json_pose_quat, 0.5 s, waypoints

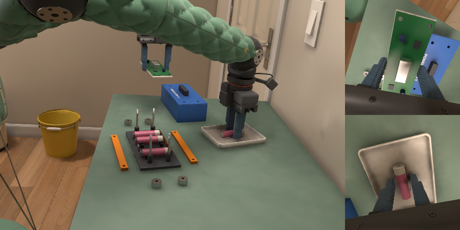R 865 -255 20, 0 0 -100, 30 -95 0, 30. L 661 -51 133, 0 0 -100, 98 21 -1, 57. Camera 598 -1126 416, 11 92 -38, 99 -9 7
{"right": {"position": [0.865, -0.255, 0.020], "rotation": [0.000, -0.988, -0.152, 0.000], "gripper": 0.030}, "left": {"position": [0.661, -0.051, 0.133], "rotation": [0.001, -0.630, -0.777, 0.002], "gripper": 0.057}}

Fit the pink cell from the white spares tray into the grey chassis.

{"right": {"position": [0.865, -0.255, 0.022], "rotation": [0.000, -0.988, -0.153, -0.001], "gripper": 0.000}, "left": {"gripper": 0.055}}
